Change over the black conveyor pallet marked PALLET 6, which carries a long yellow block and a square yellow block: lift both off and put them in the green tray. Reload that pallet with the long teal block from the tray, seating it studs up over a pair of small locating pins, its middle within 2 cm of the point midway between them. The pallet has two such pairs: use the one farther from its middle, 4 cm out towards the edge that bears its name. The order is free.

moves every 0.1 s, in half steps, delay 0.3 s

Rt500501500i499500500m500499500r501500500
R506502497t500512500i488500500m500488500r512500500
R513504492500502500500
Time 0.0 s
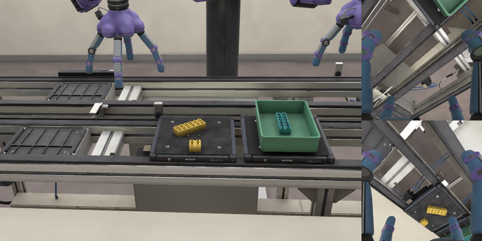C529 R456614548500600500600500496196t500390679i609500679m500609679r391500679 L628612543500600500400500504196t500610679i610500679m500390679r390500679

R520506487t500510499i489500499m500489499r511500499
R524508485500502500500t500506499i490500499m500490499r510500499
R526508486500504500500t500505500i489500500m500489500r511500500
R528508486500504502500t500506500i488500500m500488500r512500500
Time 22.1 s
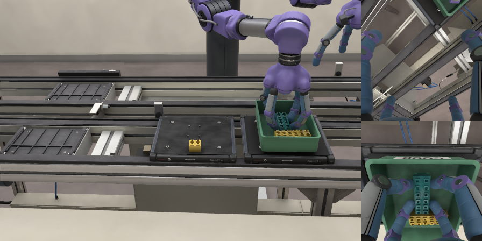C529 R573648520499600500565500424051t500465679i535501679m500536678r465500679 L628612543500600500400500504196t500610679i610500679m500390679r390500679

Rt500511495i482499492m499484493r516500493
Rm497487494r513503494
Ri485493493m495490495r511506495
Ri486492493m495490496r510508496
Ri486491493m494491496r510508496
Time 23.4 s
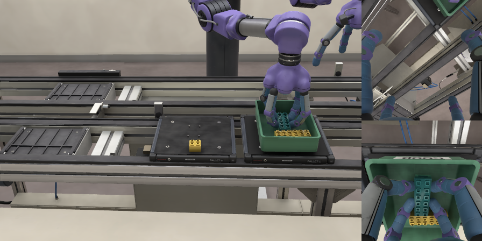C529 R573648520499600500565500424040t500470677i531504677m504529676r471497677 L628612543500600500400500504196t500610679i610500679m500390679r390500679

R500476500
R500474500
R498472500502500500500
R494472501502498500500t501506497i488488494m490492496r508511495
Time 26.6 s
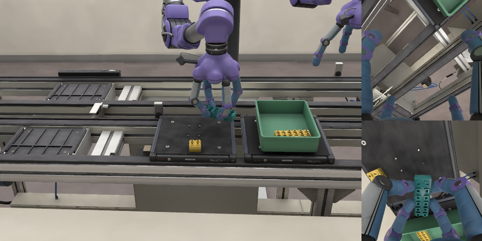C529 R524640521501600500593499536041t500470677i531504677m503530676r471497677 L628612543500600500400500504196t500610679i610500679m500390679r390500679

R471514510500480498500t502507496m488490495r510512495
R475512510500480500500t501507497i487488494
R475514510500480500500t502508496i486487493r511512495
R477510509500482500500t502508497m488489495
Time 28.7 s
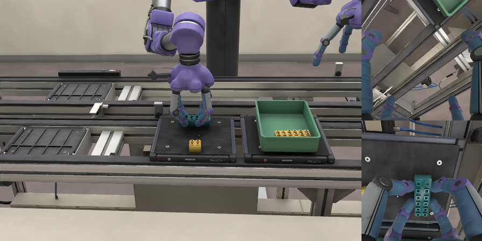C529 R506649528502600500573499568041t500470677i531504677m503530677r471497677 L628612543500600500400500504196t500610679i610500679m500390679r390500679

Rt501507497i488488494m489491496r510511495
R500504500t501507497i487488494
R500506500t501508497i487487494m488490496r511512495
R500508500t501507497m488490495
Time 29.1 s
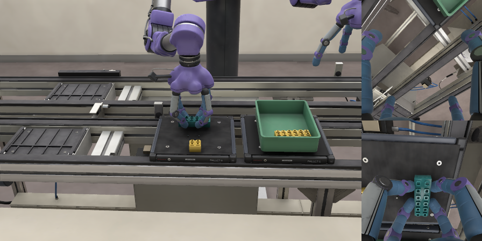C529 R506650528502600500574499568041t500470677i531504677m503530677r471497677 L628612543500600500400500504196t500610679i610500679m500390679r390500679

R500506500t501507497
R500504500t501507497i488488495m489491496r509511496
R500502500t501506497m489492496
R500502500t501506497i489489495r508510496
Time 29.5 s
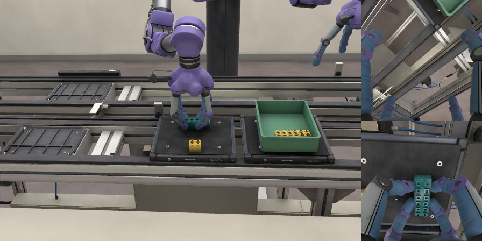C529 R506651528502600500574499567040t500470677i531504677m503530677r471497677 L628612543500600500400500504196t500610679i610500679m500390679r390500679

R500502500t501505497m490493496
R500504500t501505498m490493497
R500504500t501506498
R500504500t501508496i486487493m489490495r510512495
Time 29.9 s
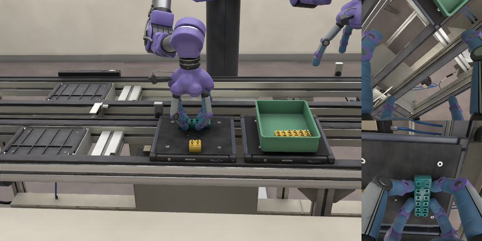C529 R506652528502600500574499568041t500470677i531504678m503530677r471497677 L628612543500600500400500504196t500610679i610500679m500390679r390500679

Rt501508496m488490495r511512495
R500500500t501507497i487488494m489491496r510511496
Rt501507497
Rt501507497r510511495
Rt501507497
Rt501507497
Rt501507497
Rt501506497i489491495m492492496r509508496
Rt501503499i495496498m496497499r504504499
Rt500499500i501500500m500501500r499500500
Rt500497500i503500500m500503500r497500500
Rt500495500i504499500m499505500r495501500
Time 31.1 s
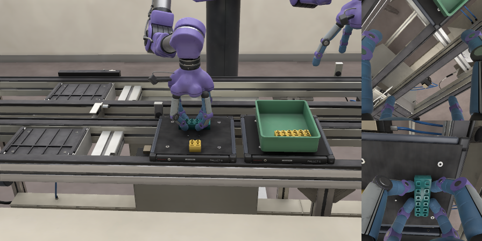C529 R506652528502600500574499568041t500470677i531504677m503530676r471497677 L628612543500600500400500504196t500610679i610500679m500390679r390500679

Rt500488501i512497501m498513501r487503501
Rt500487501i513496501m497513502r486503502
Rt500492501i509497501m498508502r490502502
Rm498503501
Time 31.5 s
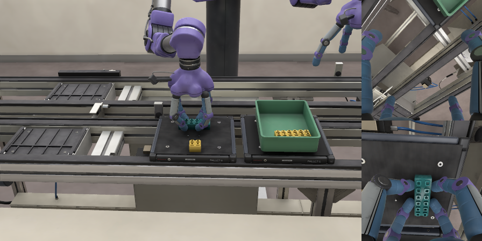C529 R506652528502600500574499568046t500467677i533505677m504533677r468496677 L628612543500600500400500504196t500610679i610500679m500390679r390500679

Ri500499500
Rr499501500
hold
hold
hold
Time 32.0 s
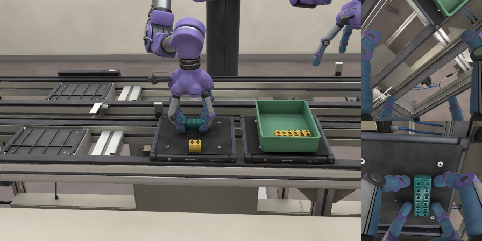C529 R506652528502600500574499568069t500456678i544501678m500544679r456500679 L628612543500600500400500504196t500610679i610500679m500390679r390500679

R502494500i501499500
R502486500i501499501
R500480498
R498480500
R498480500
R498478500500502500500i499500499
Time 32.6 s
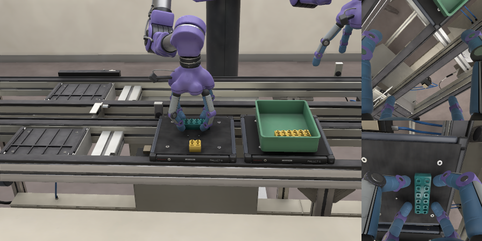C529 R506651528502600500574499567069t500456678i545500679m500544679r455500679 L628612543500600500400500504196t500610679i610500679m500390679r390500679

R501476496500508500500
R503476490502516500500
R503484479502520500500
R502492469500522502500
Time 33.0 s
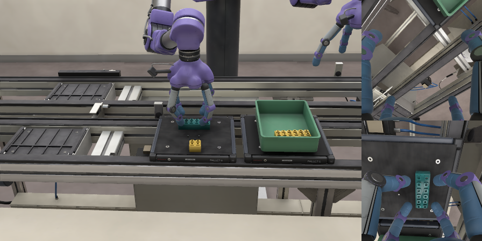C529 R506646528502600500574499567069t500456678i545500679m500544679r455500679 L628612543500600500400500504196t500610679i610500679m500390679r390500679

R501496465500524502500
R501498464500524500500
R501500464498524500500
R503498463498526500500
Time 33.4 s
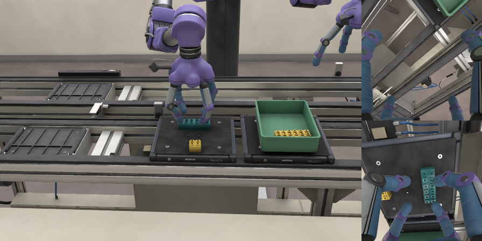C529 R506643523501600500584499554069t500456678i544500678m500544679r455500679 L628612543500600500400500504196t500610679i610500679m500390679r390500679

R503498463498526500500
R501500465498524500500
R500500468500524502500
R500498470500524502500
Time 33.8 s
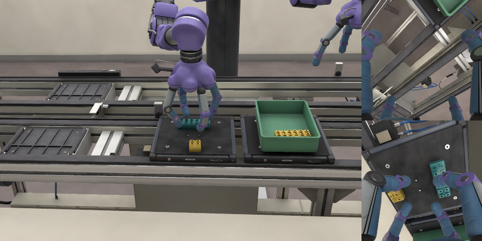C529 R506642515501600500593499537069t500456678i544500678m500544679r455500679 L628612543500600500400500504196t500610679i610500679m500390679r390500679

R502498469498524500500
R502498469498524500500
R502498469498522500500
R502498469498520500500
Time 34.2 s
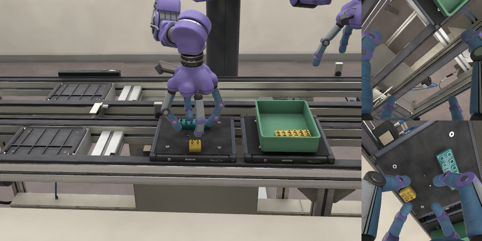C529 R506642508500600501598499521069t500456678i544500678m500544679r455500679 L628612543500600500400500504196t500610679i610500679m500390679r390500679

R500500474498520500500
R499500476498518502500
R499506482498512502500
R502512486498506500500
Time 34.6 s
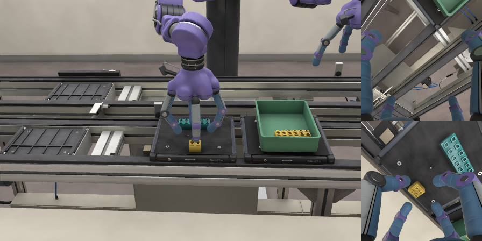C529 R507642501500600501600500502069t500456678i544500678m500544679r455500679 L628612543500600500400500504196t500610679i610500679m500390679r390500679

R503518494
R502516498
hold
hold
